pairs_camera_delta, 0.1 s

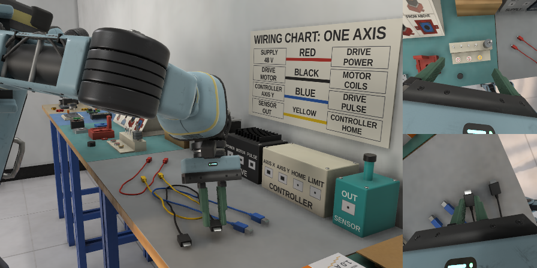R 25 166 713, 7 99 -12, -98 5 -20, 21. L -357 -160 1363, 42 87 27, 18 22 -96, 110. Base. Camera 350, 0 -98 -22

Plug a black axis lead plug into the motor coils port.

R: position x=-2 y=-35 z=+11 rotation rx=+0.0 ry=-7.3 rz=-1.6 grip=-21 | L: position x=+0 y=+0 z=+0 | base forward=+0 left=+0 turn_left=+0.0
